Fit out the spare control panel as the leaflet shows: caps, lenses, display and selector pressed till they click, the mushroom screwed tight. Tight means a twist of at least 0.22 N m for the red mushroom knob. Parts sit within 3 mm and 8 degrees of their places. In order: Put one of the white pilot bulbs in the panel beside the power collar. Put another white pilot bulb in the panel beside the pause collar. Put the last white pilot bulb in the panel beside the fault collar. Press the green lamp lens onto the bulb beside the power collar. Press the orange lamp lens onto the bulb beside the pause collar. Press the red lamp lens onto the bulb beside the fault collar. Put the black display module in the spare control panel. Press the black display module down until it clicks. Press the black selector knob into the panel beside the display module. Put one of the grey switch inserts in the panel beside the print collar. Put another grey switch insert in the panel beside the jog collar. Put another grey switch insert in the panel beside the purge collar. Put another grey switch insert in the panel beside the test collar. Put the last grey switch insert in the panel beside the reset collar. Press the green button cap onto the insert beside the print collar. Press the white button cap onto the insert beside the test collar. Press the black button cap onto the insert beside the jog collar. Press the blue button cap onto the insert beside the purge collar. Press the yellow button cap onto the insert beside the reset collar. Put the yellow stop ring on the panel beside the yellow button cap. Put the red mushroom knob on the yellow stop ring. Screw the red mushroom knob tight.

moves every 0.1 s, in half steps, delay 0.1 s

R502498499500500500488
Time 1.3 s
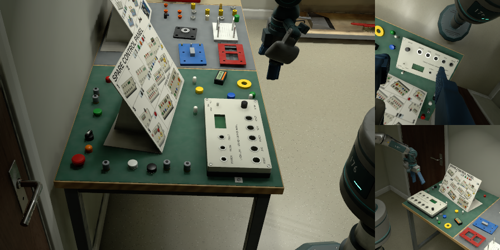C540 R563660496500600500510500400090e641544473

R504492505500496500500
R504482513500492500473
R503494532500486500500
R503524553500480500489
R505556572500476500500
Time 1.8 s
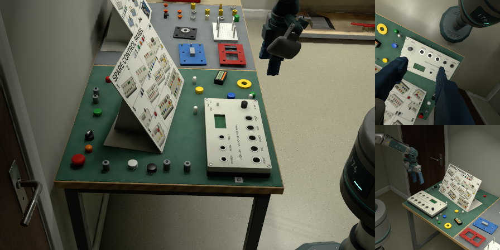C540 R564660502500600500519500402052e639544475

R505570578500474500490
R507574579501474502500
R507574579502472501490
R507576579502472501500
R505576580502472501492
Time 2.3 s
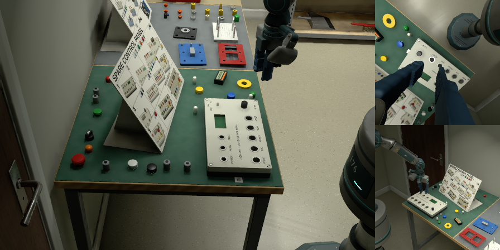C540 R565679522500600499541499409031e627550488

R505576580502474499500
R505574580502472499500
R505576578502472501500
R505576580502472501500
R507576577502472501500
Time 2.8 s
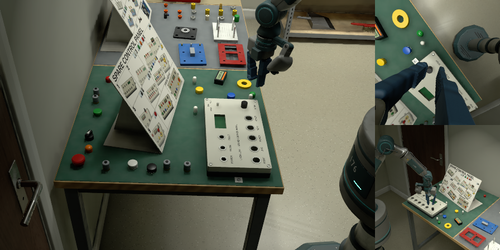C540 R566697540500600499560499420023e617560501

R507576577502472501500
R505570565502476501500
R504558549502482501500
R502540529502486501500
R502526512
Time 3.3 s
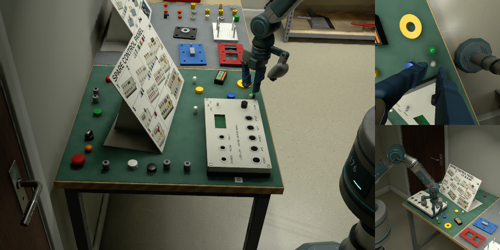C540 R567715557500600499575499434023e609575518

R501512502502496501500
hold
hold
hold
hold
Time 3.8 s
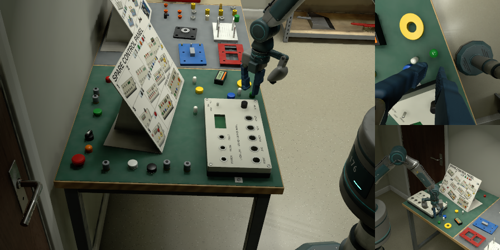C540 R567717558500600500577500436023e609576518

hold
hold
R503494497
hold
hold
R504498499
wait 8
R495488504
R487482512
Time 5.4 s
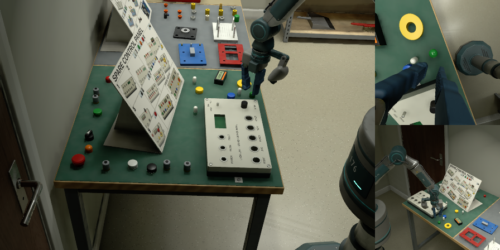C540 R567717558500600500577500436023e609576518

R474486525
R466496533
R467504535
R473506529500500500500
R484506517
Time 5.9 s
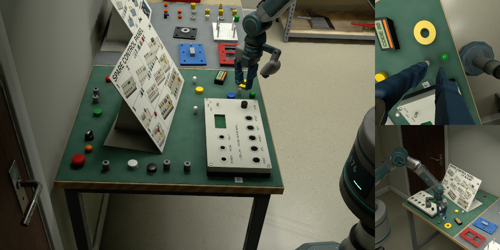C540 R560716564500600500577500436023e607579520

R490504509
hold
R500498500
hold
hold
hold
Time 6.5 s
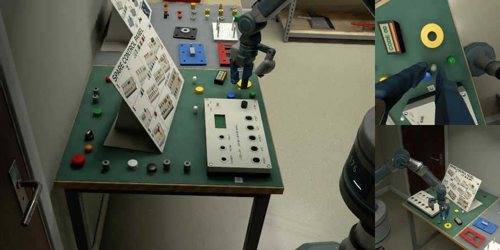C540 R558717567500600500577500436023e605582522

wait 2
R501502498
R501508498
R501522498
R502530499
R502532499
R502524499
